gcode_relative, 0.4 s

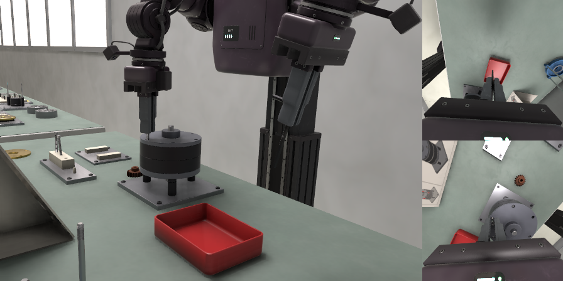R 462 76 148, 1 0 -100, -85 -53 0, 9. L 460 428 222, 4 -26 -97, 99 14 0, 5. Base. Camera 855 725 293, -64 -74 -22, -76 65 4

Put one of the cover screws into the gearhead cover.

T1 G91 G1 X0.6 Y-0.1 Z-8.5 A0.0 B0.0 C0.0 S0.0
T2 G91 G1 X0.0 Y0.0 Z0.0 A0.0 B0.0 C0.0 S0.0
